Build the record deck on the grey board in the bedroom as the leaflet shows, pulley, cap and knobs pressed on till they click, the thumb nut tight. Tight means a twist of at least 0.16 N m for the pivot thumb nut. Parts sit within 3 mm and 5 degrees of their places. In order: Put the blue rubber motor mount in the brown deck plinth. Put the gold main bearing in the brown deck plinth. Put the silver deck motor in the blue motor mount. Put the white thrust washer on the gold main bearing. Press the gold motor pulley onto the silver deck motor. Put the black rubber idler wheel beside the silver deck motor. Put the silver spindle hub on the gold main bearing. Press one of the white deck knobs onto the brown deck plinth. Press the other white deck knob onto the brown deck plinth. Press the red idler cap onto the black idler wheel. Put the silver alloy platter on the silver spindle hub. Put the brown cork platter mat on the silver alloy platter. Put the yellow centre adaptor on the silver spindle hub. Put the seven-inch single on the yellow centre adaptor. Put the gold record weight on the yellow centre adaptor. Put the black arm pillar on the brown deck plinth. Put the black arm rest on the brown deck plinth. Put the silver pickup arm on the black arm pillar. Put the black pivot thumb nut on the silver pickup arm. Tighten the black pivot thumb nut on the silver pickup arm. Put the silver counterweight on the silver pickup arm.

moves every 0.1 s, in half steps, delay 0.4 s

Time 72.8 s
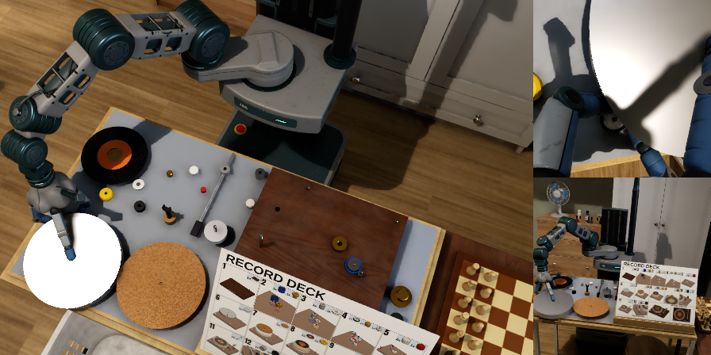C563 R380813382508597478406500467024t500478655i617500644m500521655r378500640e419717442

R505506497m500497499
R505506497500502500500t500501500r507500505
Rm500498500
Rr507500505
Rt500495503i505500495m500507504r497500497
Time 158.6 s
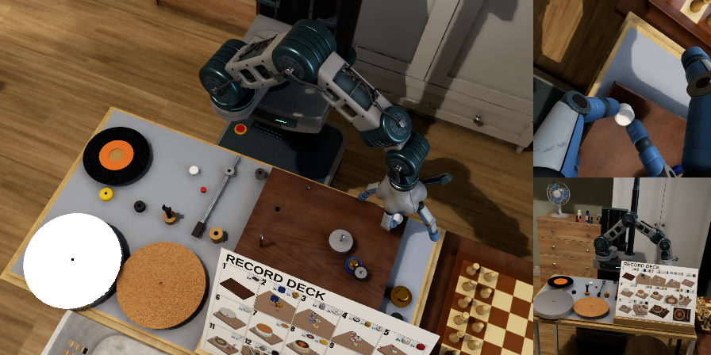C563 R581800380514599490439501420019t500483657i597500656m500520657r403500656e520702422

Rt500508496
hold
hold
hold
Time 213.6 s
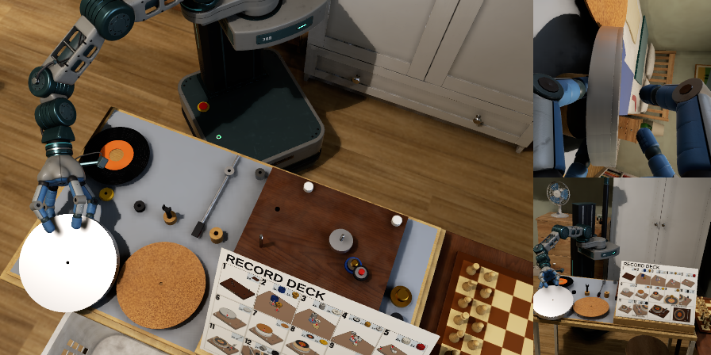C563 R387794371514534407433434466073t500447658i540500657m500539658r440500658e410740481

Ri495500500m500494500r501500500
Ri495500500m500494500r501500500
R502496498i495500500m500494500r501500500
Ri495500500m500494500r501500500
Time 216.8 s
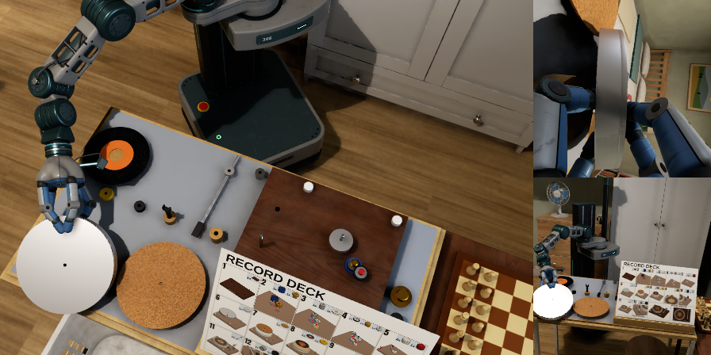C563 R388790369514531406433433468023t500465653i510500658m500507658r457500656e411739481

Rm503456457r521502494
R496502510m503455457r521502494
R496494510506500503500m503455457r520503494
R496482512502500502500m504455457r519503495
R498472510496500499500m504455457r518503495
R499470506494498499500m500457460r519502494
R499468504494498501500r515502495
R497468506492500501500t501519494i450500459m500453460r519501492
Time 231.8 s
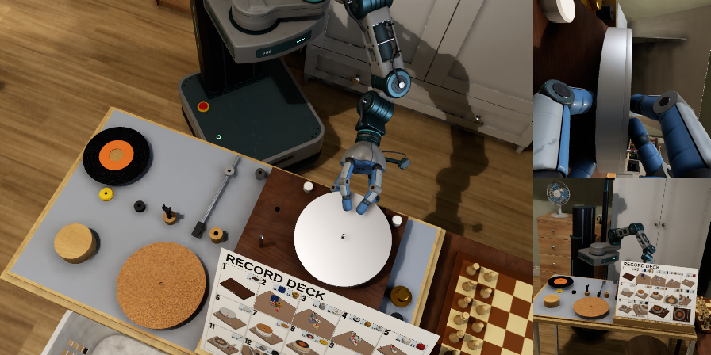C563 R555794383475519405428431505040t500465655i526500659m500524659r461500655e562737495

R503512517517500497500i499500502m500499502r499500500
R506510529t500512500i498500501m500498501r499500500
R509506534t500507497i485500496m500485496r515500497
R509504532t500517493i468500487m500468487r533500490
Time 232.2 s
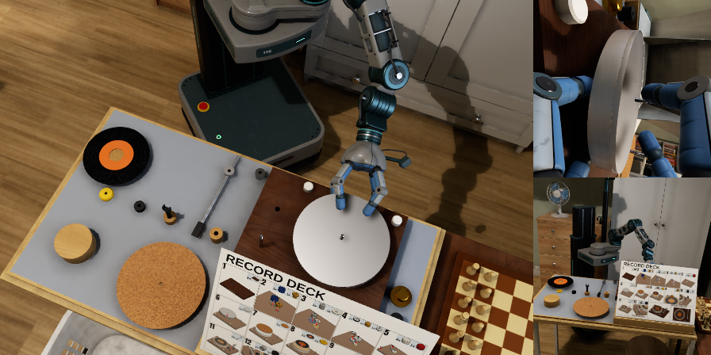C563 R554795383477537410425434492078t500445657i543500656m500542656r445500658e559730495

R508502528t500525489i458500478m500458478r545500482
R505496523t500517493i471500485m500472485r534500486
Rt500489505i523500508m500523508r493500503
Ri536500515m500532511r492500504
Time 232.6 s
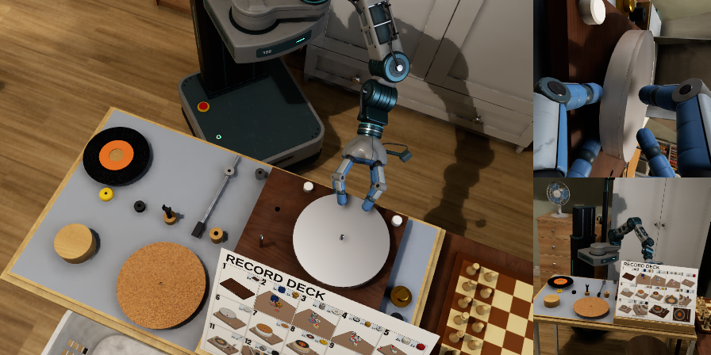C563 R556797388478542412425435488058t500458657i536500656m500536656r454500657e558727498

Ri533500514m500536511r491500504
Rm500515504r494500502
R500502500t500499501m500500499r499500500
Rm500493498r501500499
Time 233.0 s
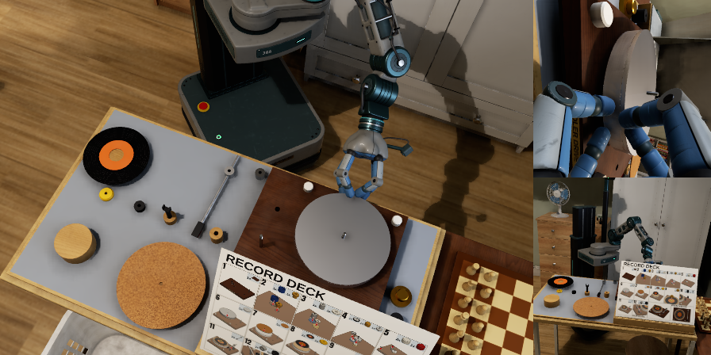C563 R556797392478542412424436489034t500470653i517500649m500523652r466500655e559726501

R500502500
R500504500
hold
Rm500499500
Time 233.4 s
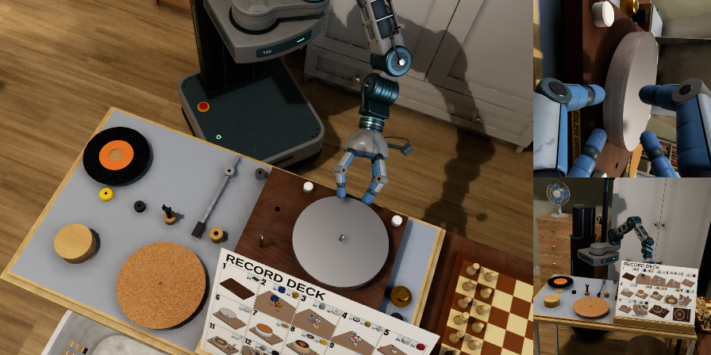C563 R556797392477542412424436489067t500459657i540500657m500545658r458500658e559725502

hold
R500498500t500502500i498500500m500498500r502500500e503492494
R500480502t500504499i495500499m500496499r505500499
R496454501t500502500i499500500m500499500r501500500
R486432500i499500500m500499500r501500500
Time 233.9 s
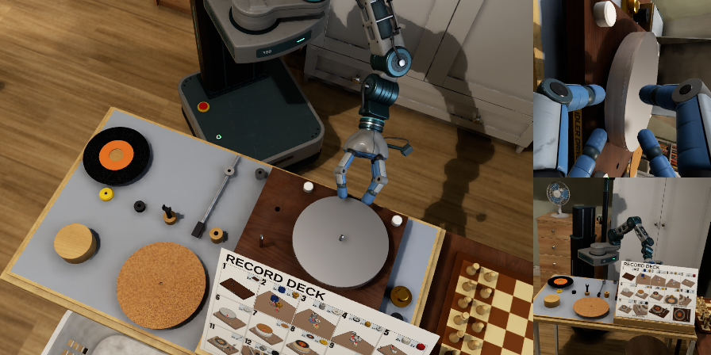C563 R557797392477542412424436489063t500460658i540500658m500541657r459500657e559726501

R473414494
R446422484502494500500
R419442477506484501500
R396468476506480501500
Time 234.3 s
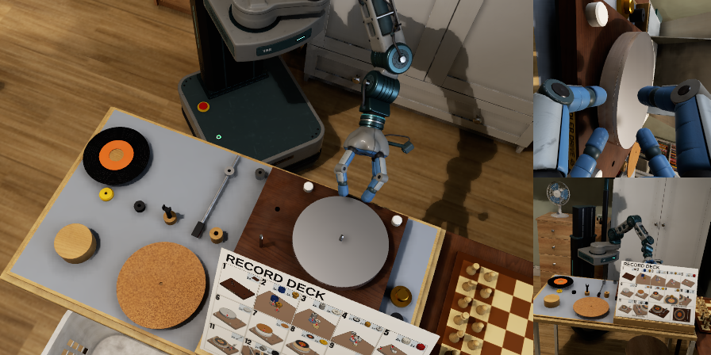C563 R556793392477542412424436489057t500462657i538500657m500539657r462500657e559722502

R388486479504478499500
R390498479504480499500
R390500479504480499500
R390500477504480501500e425504472
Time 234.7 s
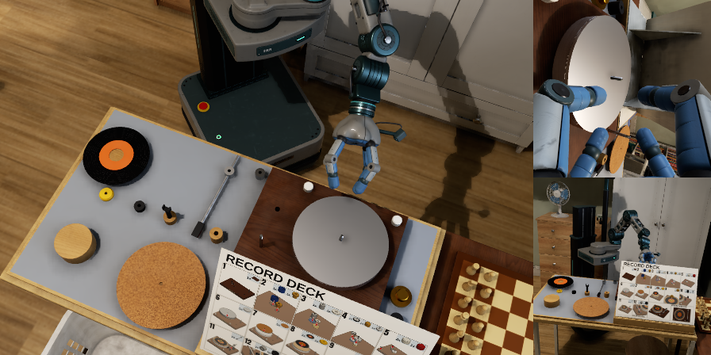C563 R546778390482543412425435484058t500462658i538500657m500539657r462500657e549712507

R388498477504480501500e424510468
R388498477504480499500e421514461
R389498475504480499500
R387500474504480501500
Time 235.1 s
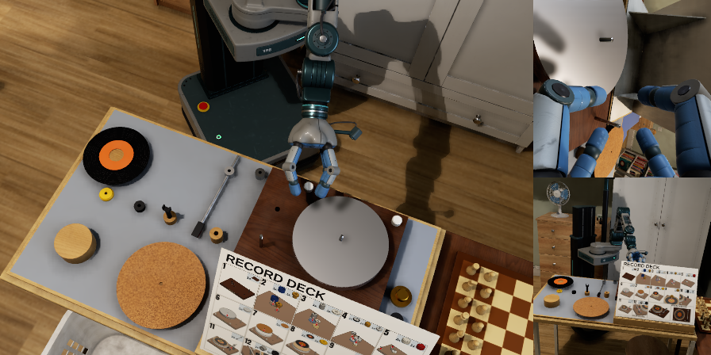C563 R523776385494546412429436471058t500462658i538500657m500539657r462500657e533708504

R388500477502480500500
R389502475502482498500
R389504471504482499500
R391504473504480499500
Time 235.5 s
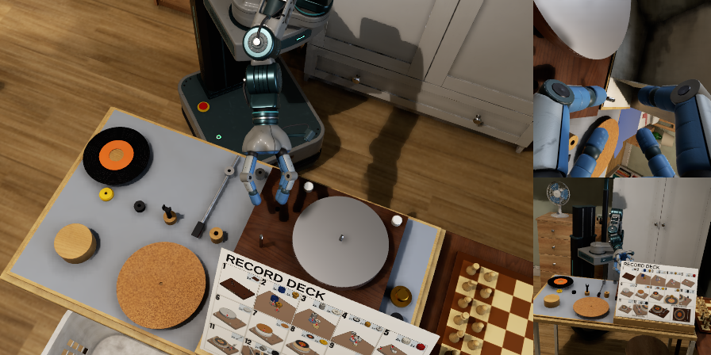C563 R501775380506549413433437460058t500462658i538500657m500539657r462500657e517710496

R395506476504480501500
R394502477502482500500
R392498477502482498500
R388504481504480499500
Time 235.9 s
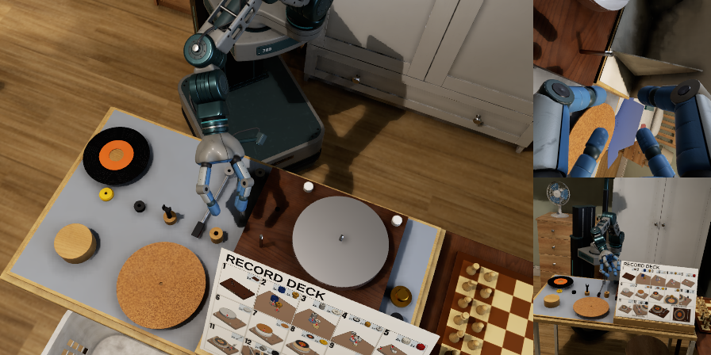C563 R478775375517551416440438450058t500462658i538500657m500539657r462500657e498716485

R390518481504480501500
R405536483502484500500
R426548484500488498500
R445556487e428560483
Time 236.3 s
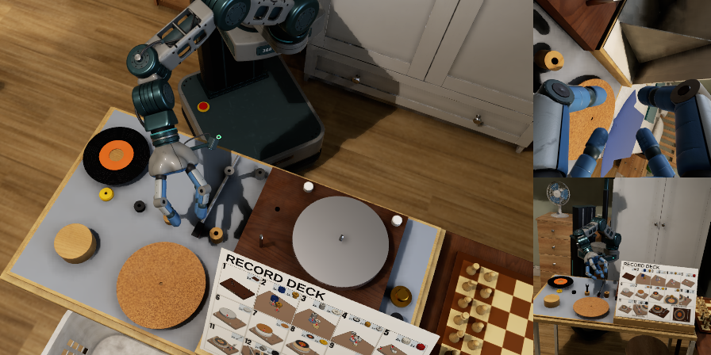C563 R459776371527554420447439441058t500462658i538500657m500539657r462500657e475725473

R457556491e455552491
R475550494
R484542496
R492532497
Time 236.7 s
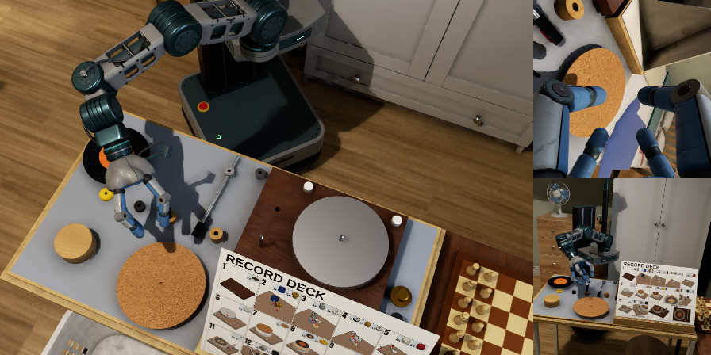C563 R436782367537556426455441432058t500462658i538500657m500539657r462500657e448737465

R498516498
R500506500
hold
hold
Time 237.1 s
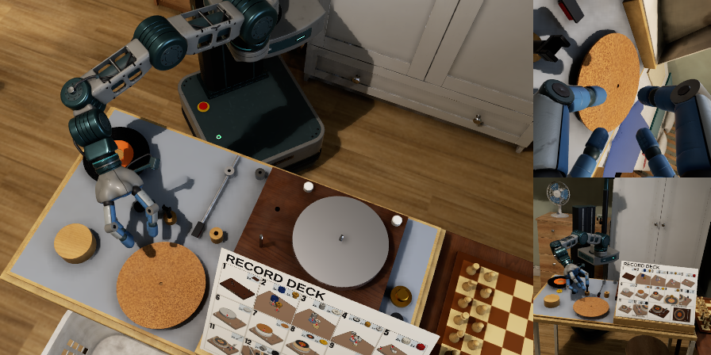C563 R430792365538556426456441432058t500462658i538500657m500539657r462500657e441745464

hold
hold
hold
R500498500
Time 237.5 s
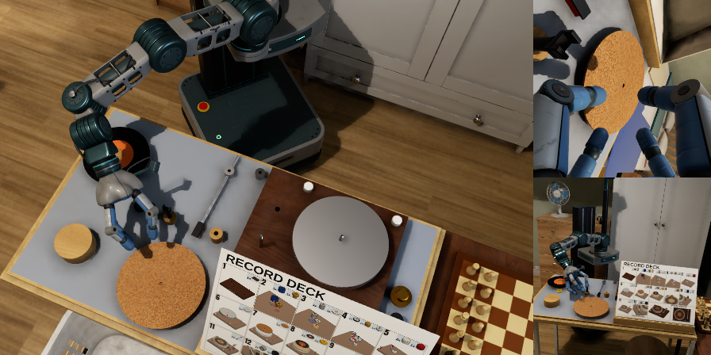C563 R430796365538556426455441433058t500462658i538500657m500539657r462500657e441747463

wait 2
R500524500
R500548500
R500554500
R500544500
R503532496
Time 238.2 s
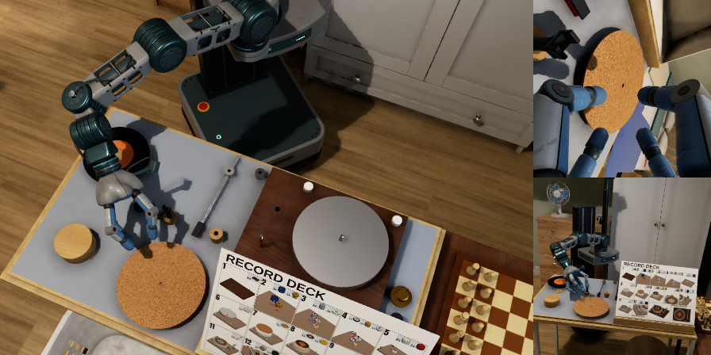C563 R430795365538556426455441433058t500462658i538500657m500539657r462500657e441747463

R505524493
R508512485
R511502479
R512498476
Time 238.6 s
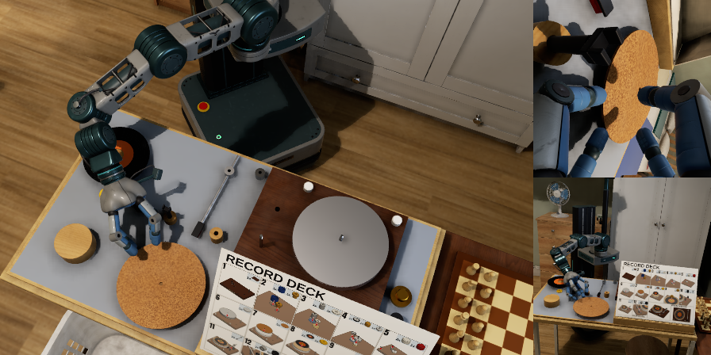C563 R430806365538556426455441433058t500462658i538500657m500539657r462500657e441751463

R512498476
R512500478
R512500478
R514500476
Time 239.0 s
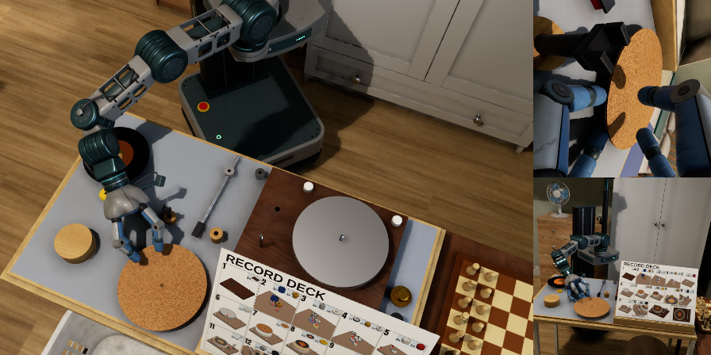C563 R431808361538556426455441433058t500462658i538500657m500539657r462500657e441753461

R514500476
R514496478498500500500
R511488479496500499500
R504480486492500497500
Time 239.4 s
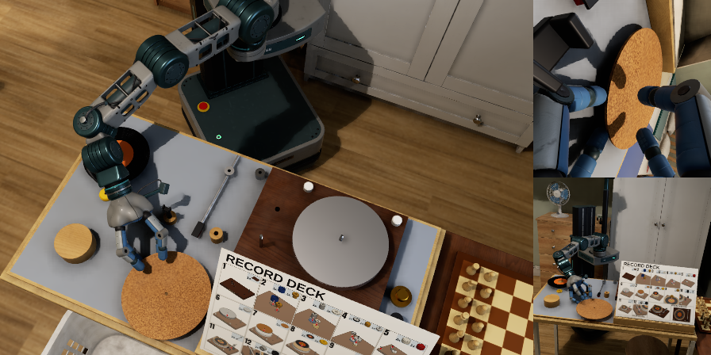C563 R434808356538556426456441432058t500462658i538500657m500539657r462500657e442755458

R501472494489500494500
R503470496485500492500
R503470496481500489500
R503474494479500489500
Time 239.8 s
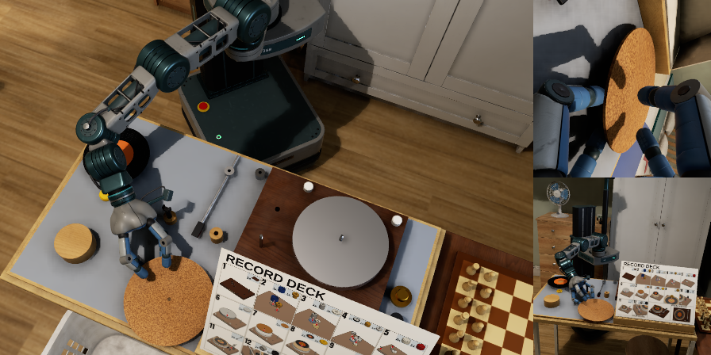C563 R437807352538554425455440434058t500462658i538500657m500539657r462500657e442756456

R501476494479500491500
R503484496485500494500
R500494498
hold
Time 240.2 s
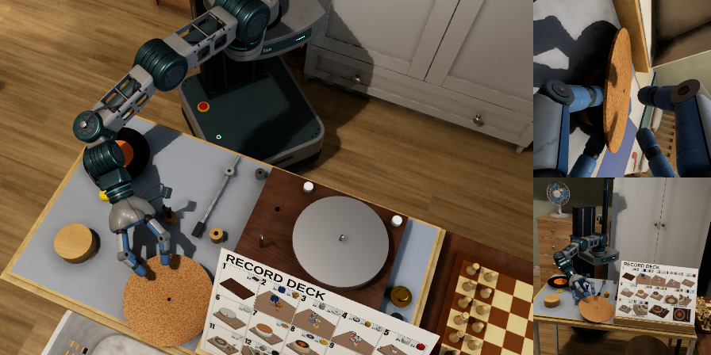C563 R437800350542543420451436441058t500462658i538500657m500539657r462500657e441756457

Rt500505500i495500500m500496500r505500500
hold
Rt500505500
Rt500505500i495500500m500496500r505500500
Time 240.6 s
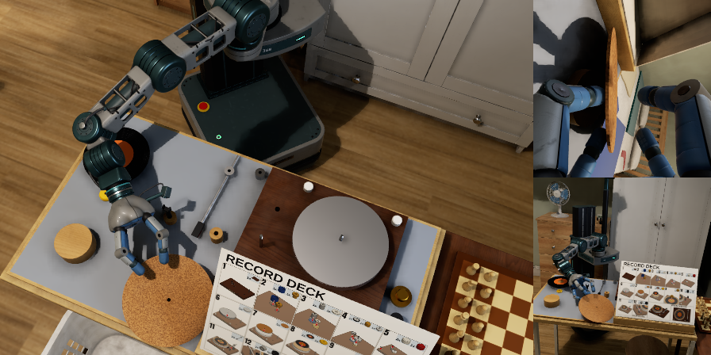C563 R437797349543534416449433446058t500462658i538500657m500539657r462500657e440758457

Rt500505500i495500500m500496500r505500500
Rt500505500r505500500
Rt500505500i495500500m500496500r505500500
Rt500505500i495500500m500496501r505500500
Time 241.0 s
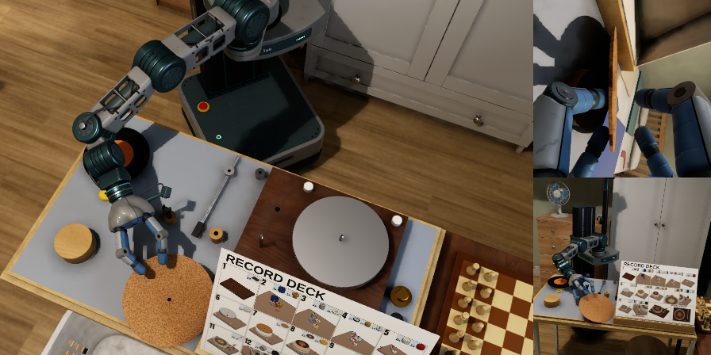C563 R437797349543534416449433446049t500467658i534500657m500535657r466500657e440758457

Rt500505500i495500500r505500500
Rt500506500i495500500m500496500r505500500
Rt500506500i495500500m500495500r505500500
Rt500506500i495500500m500494500r505500500
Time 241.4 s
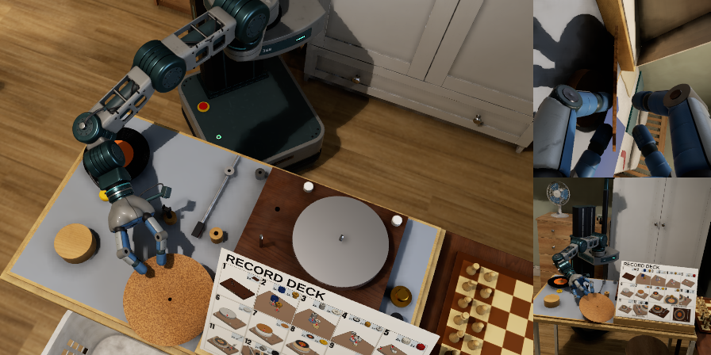C563 R437797349543534416449433446039t500473658i528500657m500531657r471500657e440758457

Rt500506500i495500500m500495500r505500500
Rt500506500i495500500m500495500r505500500
Rt500506500i495500500m500494500r505500500
Rt500506500i495500500r505500500
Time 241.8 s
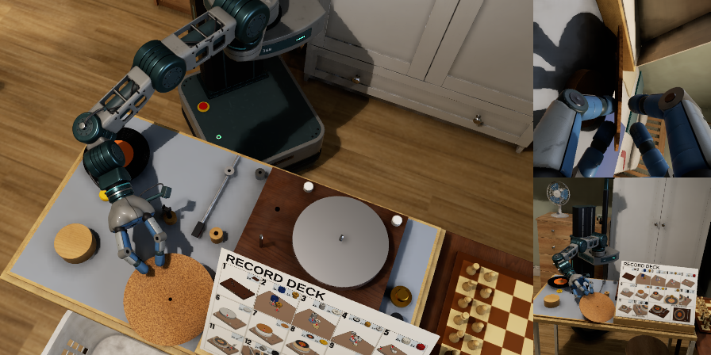C563 R437797349543534416449433446028t500480658i523500657m500526658r477500658e440758457

Rt500506500i495500500m500495500r505500500
Rt500500499i500500499m500494500r505500500
Ri501500500m500494500r505500500
Rm500494500r505500500
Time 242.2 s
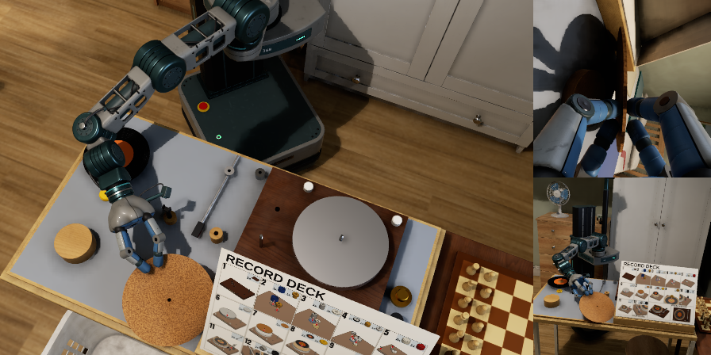C563 R437797349543534416449433446015t500486658i517500657m500520658r482500658e440758457

Rt500507497i493500497m500495497r505500497
Rt500512495i484500492m500488492r512500492
Rt500516493i477500488m500480487r520500487
Rt500515492i478500488m500479487r521500487
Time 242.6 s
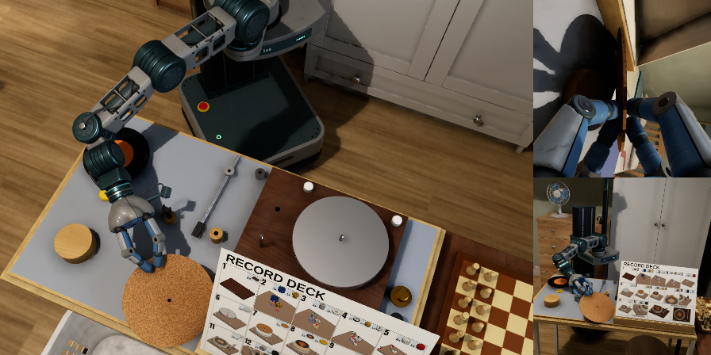C563 R437797349543534416449433446010t500487658i517500658m500515658r487500658e440758457

Rr519500488
Ri480500488
hold
hold
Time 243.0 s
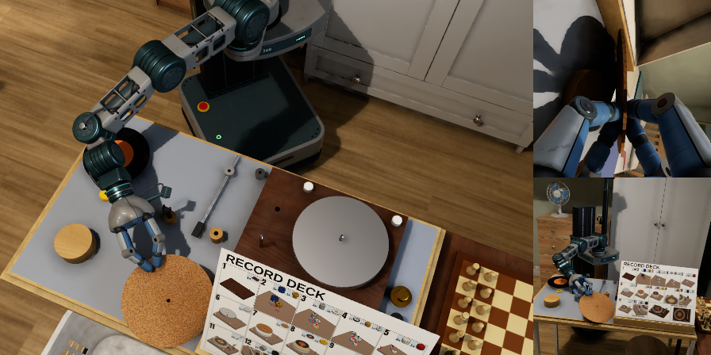C563 R437797349543534416449433446005t500490657i515500657m500514657r488500657e440758457

R500486498496500497500t500517490i476501485m500477485r522501485
R500470498495500495500t500522486i468501478m500469478r530501478
R498462498493500495500t500523485i467501477r531501477
R498462498490498496500i467501477m499469478r531501478
R498464498490498496500i468501477m499469478r530501478
R498464502491500495500
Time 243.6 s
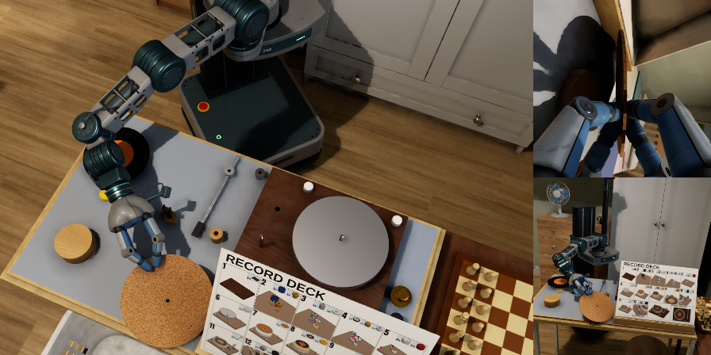C563 R437796349543533416448433447004t500490657i514500657m500513657r489500656e439758457

R502458502491500495500
R504454501491500495500
R502458502491500495500
R502464502490500496500
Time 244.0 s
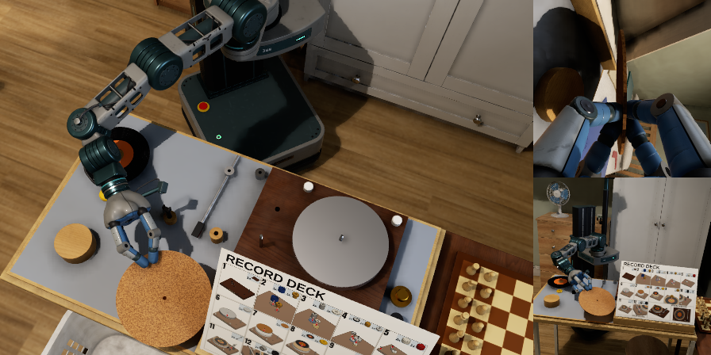C563 R437788349545526415446432451004t500490657i514500657m500513656r489500656e438757458

R502478502494500497500i468501476m499469478r530501478
Rt500523484i468501476m499470478r530501478
Ri468501476m499470478r530501478
Ri468501476m499470478r530501478
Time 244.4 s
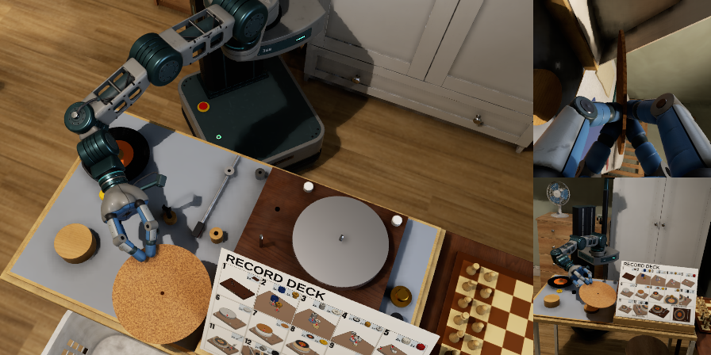C563 R437779349545519413443431455004t500490657i514500657m500513656r489500656e438754459

R501500504i468501477m499470479r530501479
R500494524498502500500i468502477m499470479r530502479
R501488549498506500500i468502477m498470479r530502479
R504482565498508502500i468502477m498470479r530502479
R509482570496510501500i468502477m498470479r530502479
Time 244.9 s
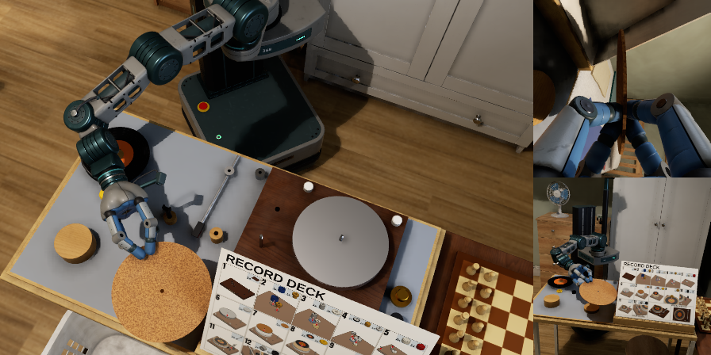C563 R438777349546517413443431456004t500490656i514500657m500513656r489500656e438753459

R519486572496510499500i468502477m498470479r530502479
R529488571496510499500i468502476m498470479r530502478
R542494569496510499500t499524484i468502476m498470479r530502478
R550498568496510499500t499524484i468502476m498470479r529502478
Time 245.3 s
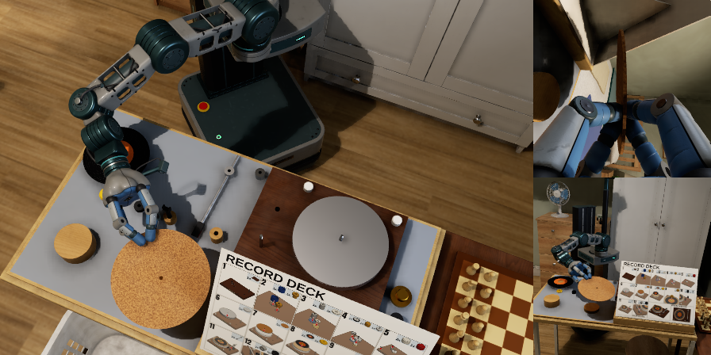C563 R437774358542516411441430460004t500490656i514500657m500513656r489500656e443746464

R561498566496510499500t499524484i468502476m498470479r529502478
R565496563496510499500t499524484i468502476m498470479r529502478
R572498556496510499500t499524484i468502476m498470479r529502479
R577498550496512499500t499524484i468502476m498470479r529502479
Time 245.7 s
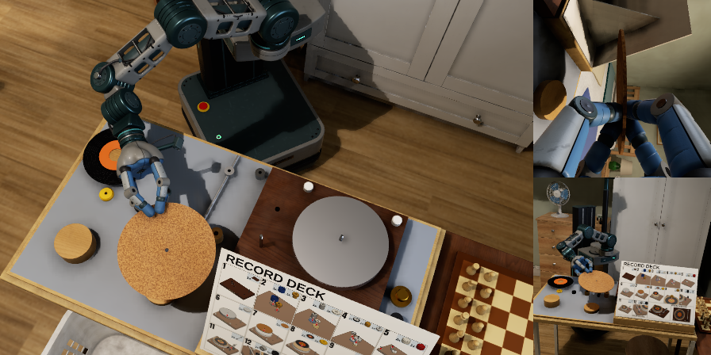C563 R443772373534513407438429467003t500491656i514500657m500513656r489500656e455736475

R581500541496510499500t499524484i468502476m498470479r529502479
R584502533498508500500t499524484i468502476m498470479r529502479
R587502524498506500500t499524484i468502476m498470479r529502479
R590500518498504500500t499524484i468502476m498470479r529502479
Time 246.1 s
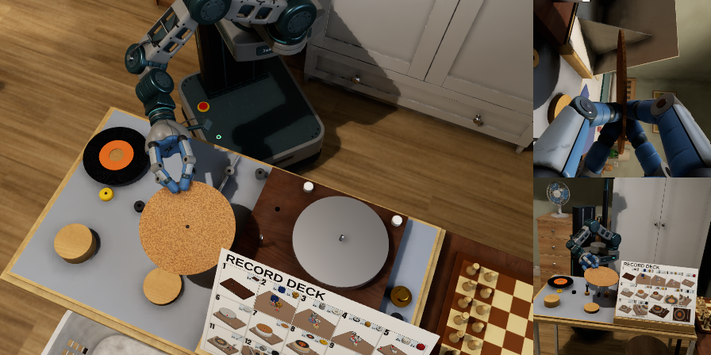C563 R454772385527510404436428474003t500491656i513500657m500513656r489500656e469727485

R590504508t499524484i468502477m498470480r529502480
R587506497500502500500t499524484i468502477m498470480r529502480
R588504491t499524484i468502477m497470480r529503480
R590500492498502500500t499524484i468502476m497470479r529503479
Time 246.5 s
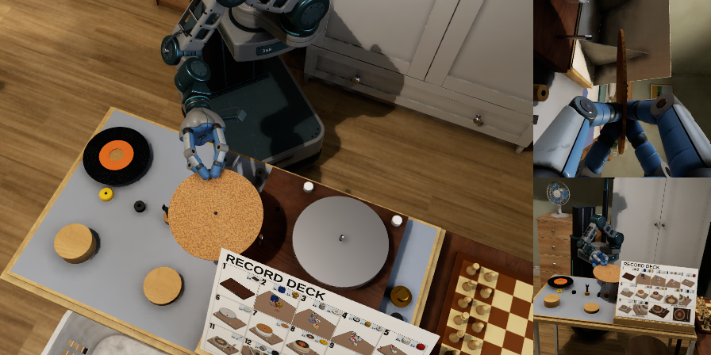C563 R471772393520508402434428481003t500491656i513500657m500513656r489500656e482721491

R589498489t499524484i468503476m497470479r529503479
R591498488500502500500t499524484i468503476m497470479r529503479
R591500488500502500500t499524483i468503476m497470479r529503479
R593504490t499524483i468503476m497470479r529503479
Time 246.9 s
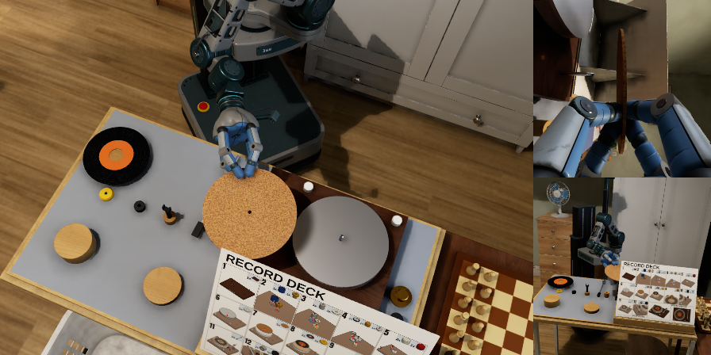C563 R492772394518507402433428483003t500491656i513500657m500513657r489500656e493718492

R593506490498502500500t499524483i468503476m497470479r529503479
R593504490498504500500t499524484i468503477m497470479r529503480
R588506491t499524484i468503477m497470479r529503480
R580510492500502500500t499524484i468503477m497470479r529503480
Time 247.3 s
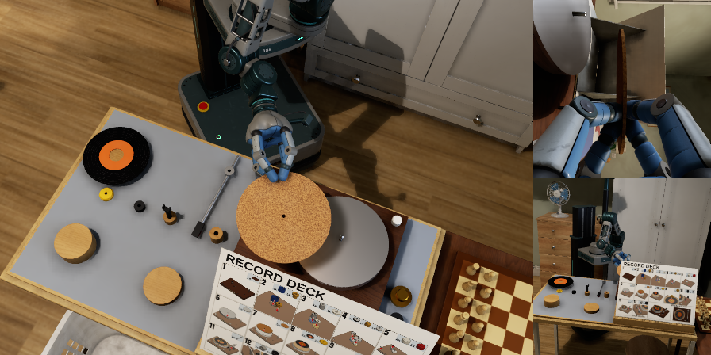C563 R511772391516506402433427484003t500491656i513500657m500513657r489500656e505715490

R564526492500502500500t499524484i468503477m497470479r528503480
R550542490t499524484i468503477m497470479r528503480
R533546493t499524484i468503477m497470479r528503480
R521538497t499524484i468503477m497470479r529503480
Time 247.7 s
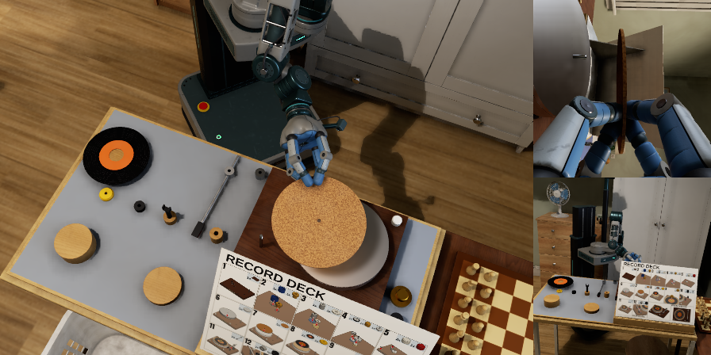C563 R530773389515505401433427486003t500491656i513500657m500513657r489500656e517713487

R512526500t499524484i468503477m497470479r528503480
R509514497t499524483i468503476m497470479r528503480
Rt499524483i468503476m497470479r528503480
Rt499524483i468503476m497470479r528503480
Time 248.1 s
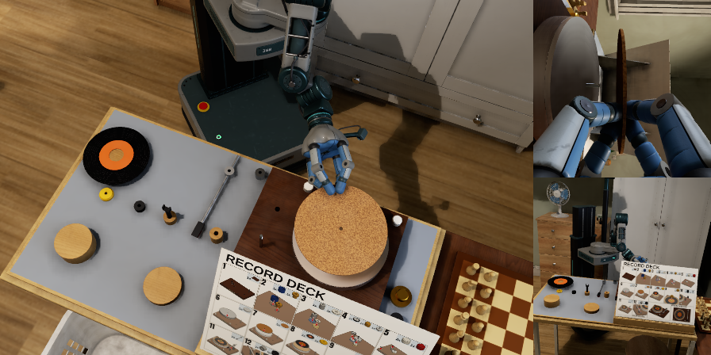C563 R541780387514505401432427487003t500491656i513500657m500513657r489500656e525717481

R500500500t499524484i468503477m497470479r528503481
Rt499524484i468503477m497470479r528503481
Rt499524484i468503477m497470479r528503481
R498500500t499524484i468503477m497470479r528503481
